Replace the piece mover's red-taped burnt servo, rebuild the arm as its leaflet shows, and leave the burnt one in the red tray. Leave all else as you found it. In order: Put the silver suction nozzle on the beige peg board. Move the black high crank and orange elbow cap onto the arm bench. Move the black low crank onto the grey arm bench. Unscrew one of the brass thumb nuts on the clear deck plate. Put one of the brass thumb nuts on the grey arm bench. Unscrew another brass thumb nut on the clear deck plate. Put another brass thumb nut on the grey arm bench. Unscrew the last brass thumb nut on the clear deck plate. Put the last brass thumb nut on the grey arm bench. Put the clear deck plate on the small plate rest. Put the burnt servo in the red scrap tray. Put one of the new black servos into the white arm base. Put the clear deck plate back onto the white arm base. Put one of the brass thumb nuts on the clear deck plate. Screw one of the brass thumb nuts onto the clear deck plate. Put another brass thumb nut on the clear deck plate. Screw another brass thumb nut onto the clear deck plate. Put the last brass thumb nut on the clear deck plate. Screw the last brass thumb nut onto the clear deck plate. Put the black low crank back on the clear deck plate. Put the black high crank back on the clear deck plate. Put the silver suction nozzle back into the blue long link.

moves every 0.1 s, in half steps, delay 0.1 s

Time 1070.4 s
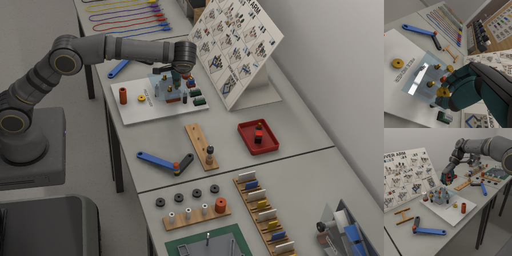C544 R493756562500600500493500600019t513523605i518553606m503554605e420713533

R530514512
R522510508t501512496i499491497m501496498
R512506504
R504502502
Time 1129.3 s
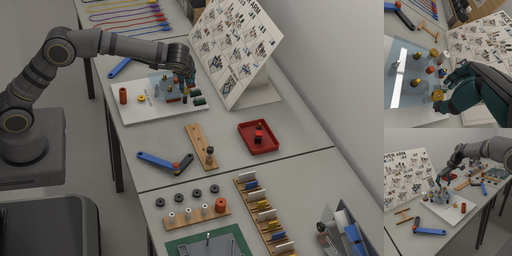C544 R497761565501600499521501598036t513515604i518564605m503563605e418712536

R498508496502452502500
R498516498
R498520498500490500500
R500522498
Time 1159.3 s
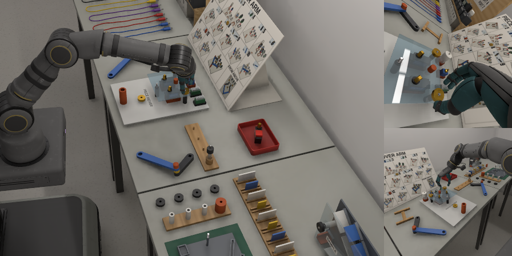C544 R498762564501600499523501597036t513515604i518564605m504564605e416710537

R498510496
R500516498
R500518500500494500500
R502516500
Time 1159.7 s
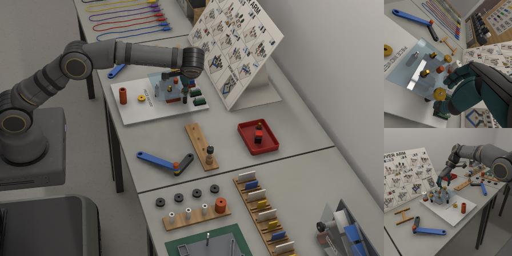C544 R497763564500600500495500600036t513515604i518564605m504564605e423718536

hold
R500506500
hold
hold
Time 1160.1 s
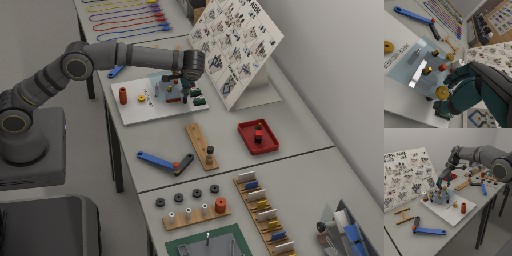C544 R498765564501600500494500600036t513515604i518564605m504564605e424718536

hold
Rt500502500i500498500m500498500
Rt500505500i500495500m500496500
Rm500496500
Rt500504500i500496500m500496500
Rt500504500i500496500m500496500
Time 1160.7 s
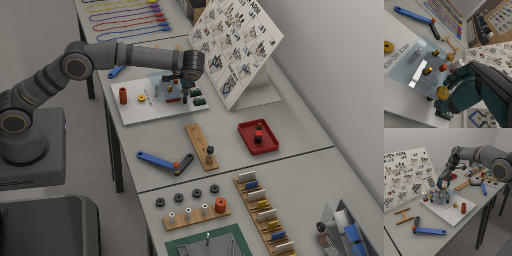C544 R497765564501600500494500600029t513519604i518559605m504560605e424718536

Ri500496500m500496500
Rt500503500i500496500m500496500
Rt500504500i500495500m500496500
Rt500499500i500501500m500496500
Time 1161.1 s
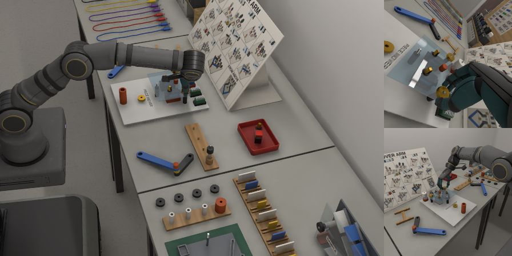C544 R497765564501600500494500600022t513521604i518556605m504556605e424718536

Rt500503500i500498500m499500500
Rt501511497i500493498m500498499
Rt501515496i500490497m500497498
Rm500496498
Rt501514496i499490497m500495498
Ri499490497
R500498500500502500500t501515496i499489497
R500498500500514500500
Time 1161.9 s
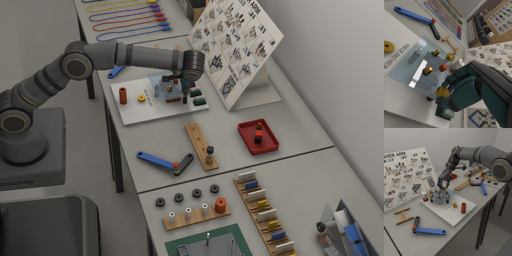C544 R497765564501600500494500600019t513523604i518555605m503554605e424718536

R500500500500530500500e474474510
R500500498502540500500t501516495m501495499
R500500498502544500500t501517495i499488496
R502500498502544500500
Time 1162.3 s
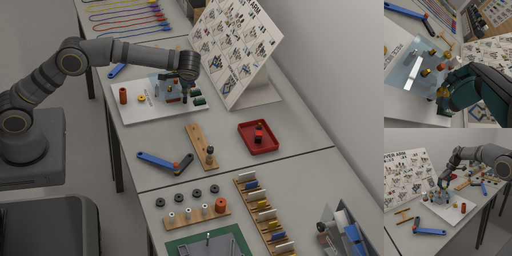C544 R497766564501600500509500600018t512523604i518554605m503554605e421715537

R502500498500542500500t503517495
R502500500500542500500t503518494m500494498
R502498500500542500500
R502498500500542500500t504519494i498487496
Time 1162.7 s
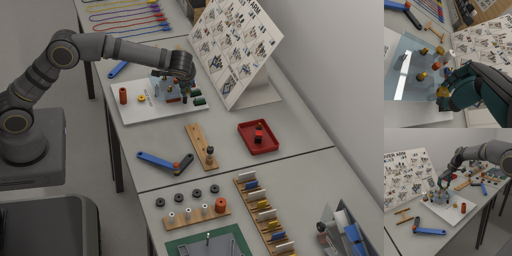C544 R497765564501600501531499595018t512523604i519554605m504554605e415710538

R502500500500542500500t504520493
R502500500500542500500
R502500498500542500500i499487495
R502500498500542500500
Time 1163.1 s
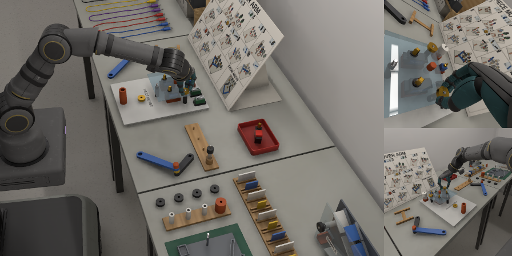C544 R497765564501600500551499586018t513523604i517554605m503554605e410706539

R502500498500542500500
R502500498500542500500
R502498498500542500500
R502498498500542500500
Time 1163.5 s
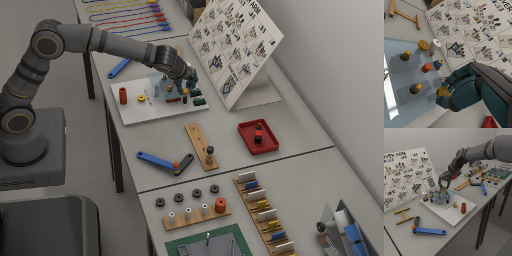C544 R497766564501600500569499573018t513524604i518554605m503554605e405704539

R502498498500542500500
R502498498500542500500
R502500498500542500500
R502500498500534500500
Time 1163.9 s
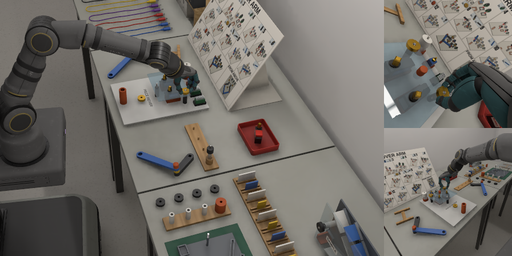C544 R497765564500600500583500556018t513524604i518554605m503554605e402702541

R502500498500526500500
R502498498500520500500
R502498498500516500500
R502500498500514500500e494500514
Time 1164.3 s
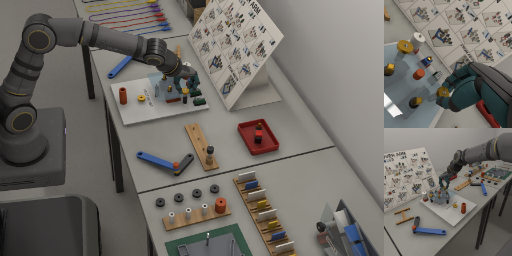C544 R497765564501600500590499543018t512524604i518554605m503554605e399701542

R502500498500514500500
R502500498500514500500
R502498498500514500500
R502498498500514500500
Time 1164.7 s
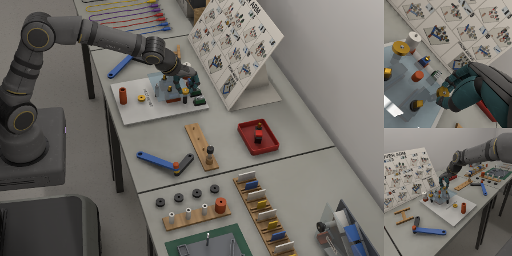C544 R497766564501600500593499537018t512523604i518554605m503554605e398701544

R502498498500514500500
R502500496500514500500
R502500496500514500500
R502500496500514500500
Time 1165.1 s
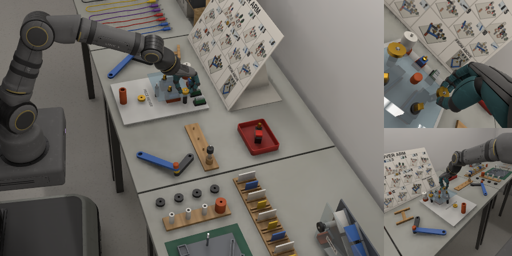C544 R497765564501600501596499529018t511523604i518554605m504554605e397701546

R502498496500514500500
R502498496500514500500
R502500496500514500500
R502500496500514500500
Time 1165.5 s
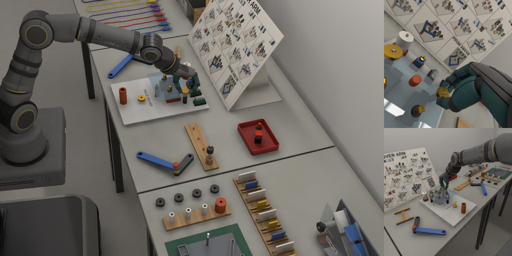C544 R497765564501600501598499522018t511523604i518554605m504554605e396701547

R502500496500514500500
R502500496500514500500
R502500496500514502500t506520493i499487496m500494497
R502500496500514502500
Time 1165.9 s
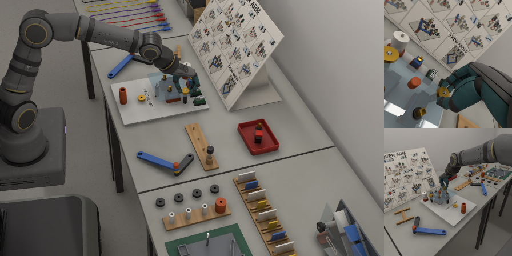C544 R497765564501600501599499516018t511523604i518554605m504554605e396701548

R502500496498516502500
R500500498500498500500
hold
hold
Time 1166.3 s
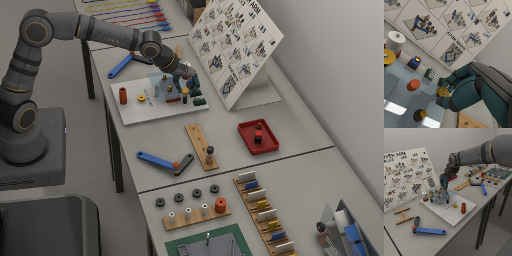C544 R497765564501600501599499512018t512523604i518554605m503553605e396702549

hold
hold
R502498498500510500500
R502498498500520500500
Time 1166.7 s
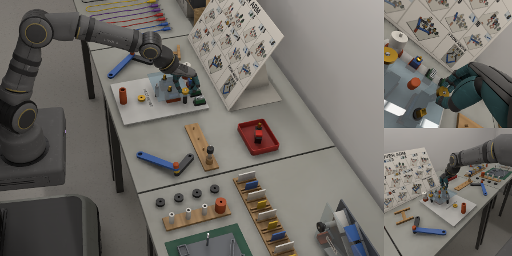C544 R497766564501600501599499514018t513524604i518554605m503553605e396701548

R502498498500528500500t504521493i499486495m501494498
R502498498500530500500
R502498498500524500500
hold
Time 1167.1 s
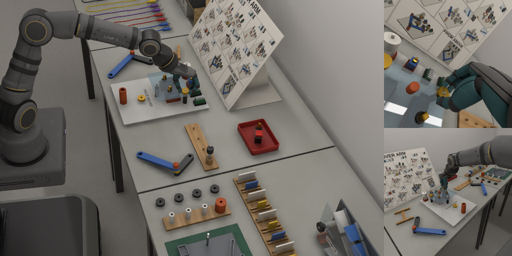C544 R498765564501600501600499501018t511523604i518554605m504554605e395702551

hold
Rt507521493m500493497
hold
hold
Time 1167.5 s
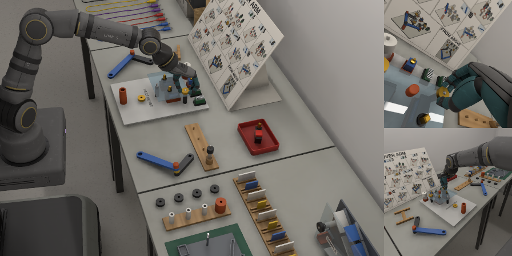C544 R498765564501600501600499497018t511523604i518554605m504554605e395703553

R502500498500510500500
R502500498500520500500
R502500498500528500500
R502500498500530500500
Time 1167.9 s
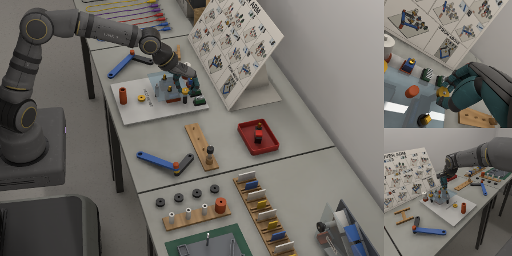C544 R498765564501600501600499491018t512523604i518554605m504553605e394703554

R502500498500524500500
Rt507522492
hold
hold
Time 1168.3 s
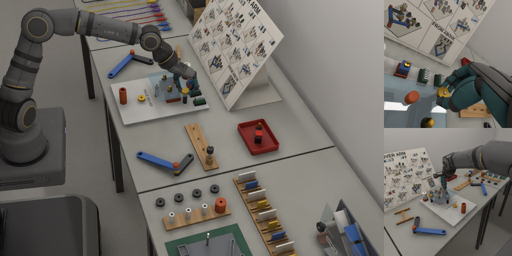C544 R498766564501600501598499480018t512523604i518554605m504553605e394706558

hold
R502500498500510500500t508524491i499485494
R502500498502520500500t508525490i499484494m500493497
R502498498502528500500
R502500498500532500500
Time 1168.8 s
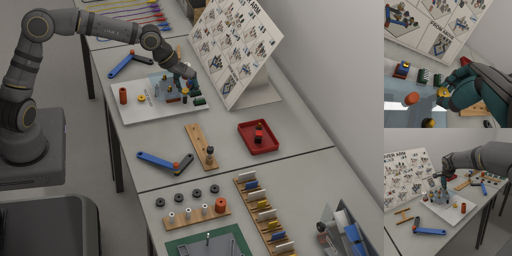C544 R498766564501600501597499474017t512523604i519553605m503553605e394707560

R502498498500524500500
hold
hold
Rt509526490
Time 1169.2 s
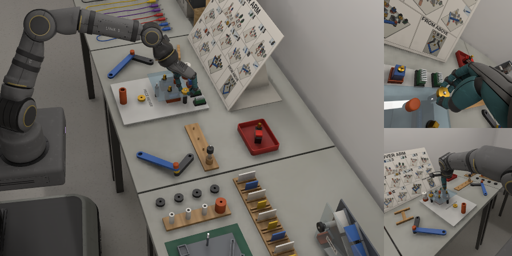C544 R498765564501600501593499464017t511523604i519553605m503553604e394709563

hold
hold
R502500496500510500500
R502500496500520502500
R502500498500530502500
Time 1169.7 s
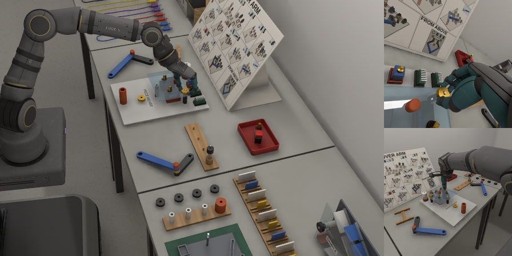C544 R498765564501600501593499462017t512523604i519553605m503553604e394709563

R504500498500532502500
R502500498500524500500t510526490i497484494
hold
hold
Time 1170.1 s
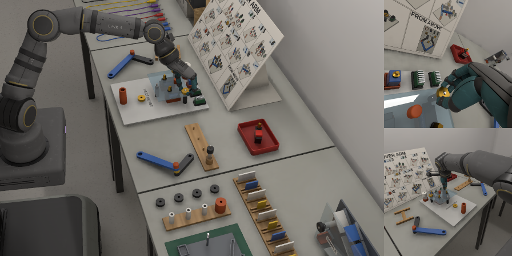C544 R498765564501600501586500449017t511523604i519553605m503553604e396712567

hold
hold
Rt507520493i500488496m501494498
Rt502507499i500496499m500498500
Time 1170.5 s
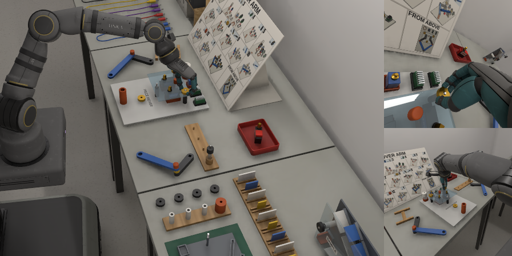C544 R498766564501600501585499448018t514523604i517553605m503553605e396713567

Rt499500500i500501500m500501500
Rt499499500m500501500
Rt500499500i499502500m500502500
Rt501498500i499502500m500503500
Rt501495500i500506500m500506500
Rt501492499i500509500m500509500
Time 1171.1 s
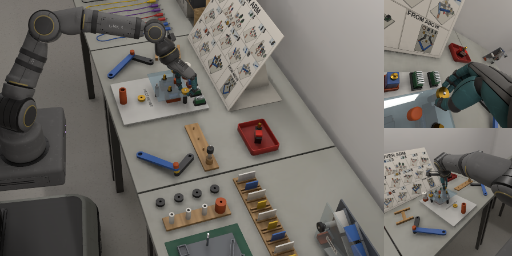C544 R498766564501600501585499447023t512520605i517556605m503555605e396713568

Rt500494500i501507500
Rt500497500
hold
hold
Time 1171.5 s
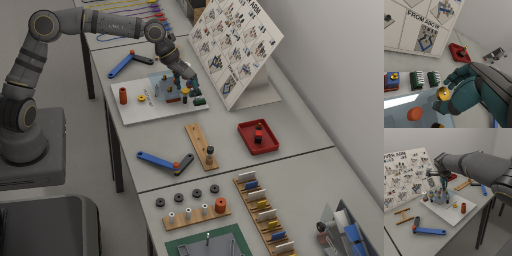C544 R498766564501600501585499447038t513514605i518564605m503564605e396713568

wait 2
R502496498
R500488498
R500476498
R496470498500490500500
R492466498500478500500
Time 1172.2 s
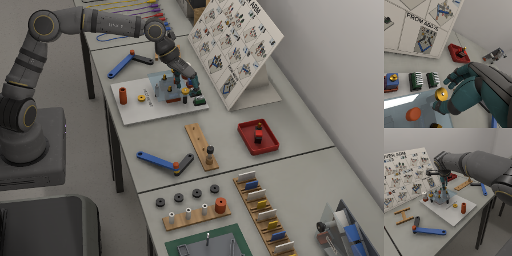C544 R498764564501600501585499447038t513514605i518564605m503564605e396712567

R488468498500468500500
R488468498500466500500
R492478498500474500500
R496486500
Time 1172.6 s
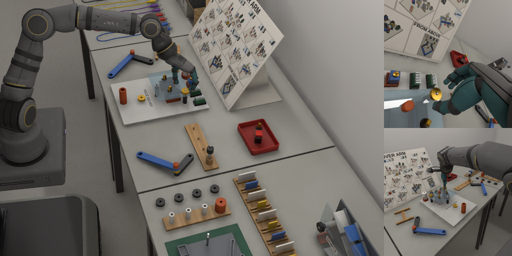C544 R496758564501600501593499462038t513514605i518564605m503564605e393707562

hold
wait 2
R500500498
R498500498500498500500
R492498498500486500500
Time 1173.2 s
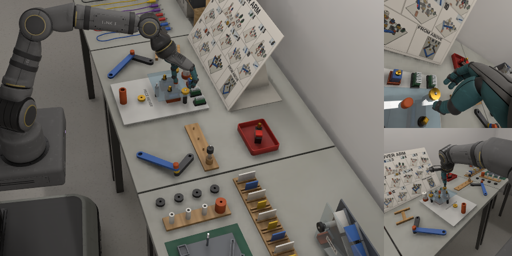C544 R496758564501600501594499465038t513514605i518564605m503564605e392706561

R484496500500470500500e482478472
R478494500500458500500
R476494500500454500500
R474496500500452500500
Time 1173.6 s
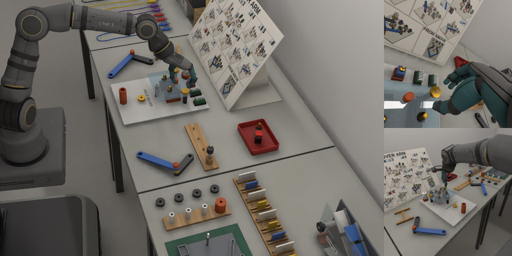C544 R494757564501600501597499475038t513514605i518564605m503564605e390704558

R476496500500452500500
R474496500500450500500
R476494500500450500500
R476496500500450500500
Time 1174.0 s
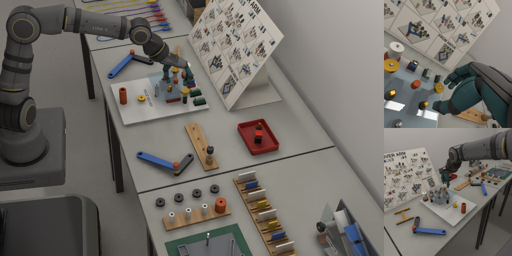C544 R490757565501600501600499501038t513514605i518564605m503564605e387699548

R476496500500450500500
R474496500500452500500
R474496500500452500500
R474496500500452500500
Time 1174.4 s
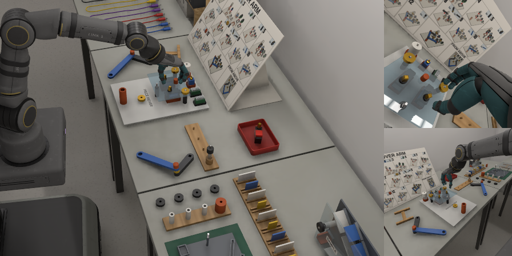C544 R486756565501600501596499527038t513514605i518564605m503564605e386696539

R476496500500450500500
R476494502500450500500
R476494502500450500500
R476494502500450500500
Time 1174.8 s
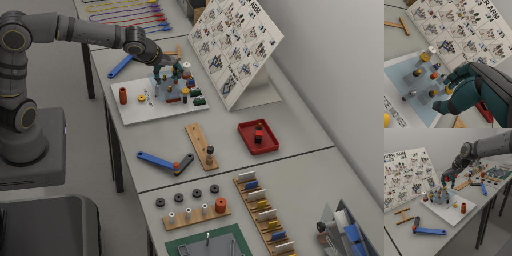C544 R482756565501600501586499551038t513514605i518564605m503564605e385695535

R476496502500450500500
R476496502500450500500
R476498502500450500500
R476500502500452500500
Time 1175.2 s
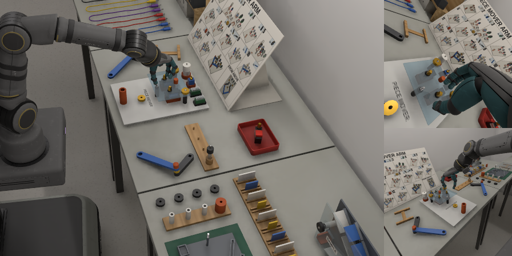C544 R478755565501600501570499571038t513514605i518564605m503564605e385695534

R476502502500452500500
R476504500500454500500
R476504498500454500500
R476506498500454500500
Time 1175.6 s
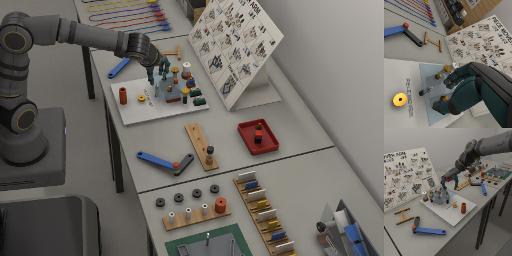C544 R475755566501600501550499587038t513514605i518564605m503564605e387696535

R476506498500454500500
R476506498500454500500
R476506498500454500500
R476506498500454502500
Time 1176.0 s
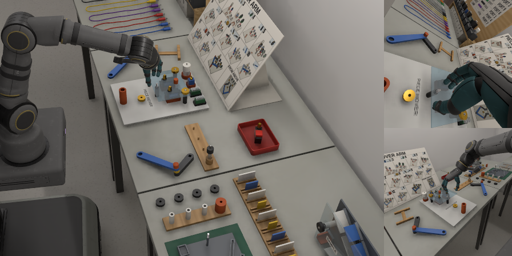C544 R471756566501600501527499596038t513514605i518564605m503564605e389696536

R476506498500454502500
R478504498500454500500
R478506498500454500500
R478504500500454500500e518510518
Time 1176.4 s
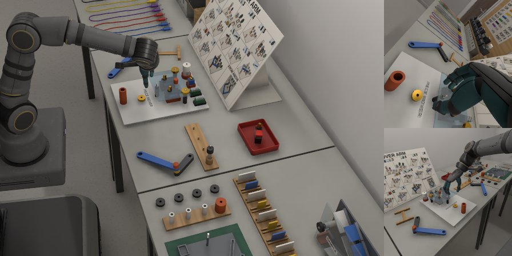C544 R467757565501600501503499600038t513514605i518564605m503564605e392697537

R478508500500456500500
R482516500500462500500
R486526498500470500500
R490536498500476502500
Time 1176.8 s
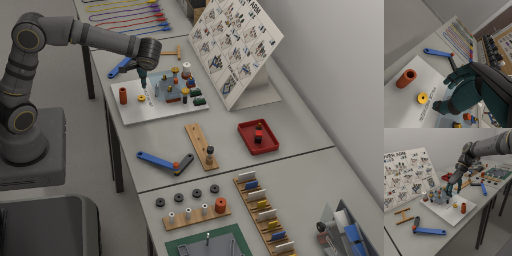C544 R464758566501600501480499598038t513514605i518564605m503564605e395699540

R494540498500480502500
R496540498
R498538498500492500500
R498538498
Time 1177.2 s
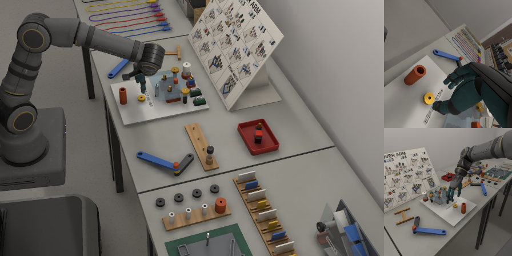C544 R462764565501600501468499595038t513514605i518564605m503564605e397700542

R498534498
R498526500
R500514500
hold
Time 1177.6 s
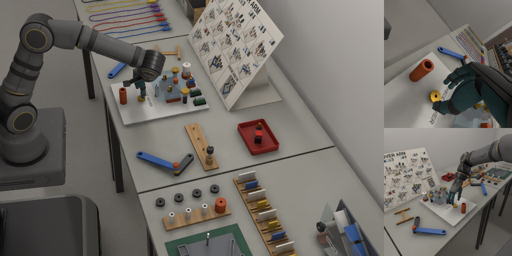C544 R462769565501600501467499594038t513514605i518564605m503564605e398701542

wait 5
R502500500
hold
hold
hold
hold
R502506500
R502510502498500500500
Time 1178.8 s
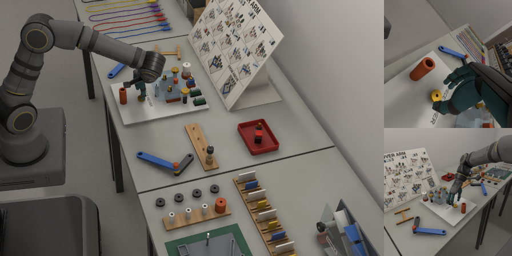C544 R462770566501600501467499594038t513514605i518564605m503564605e399701543

R502516502
R502516502
R502516502
R502514502500500502500
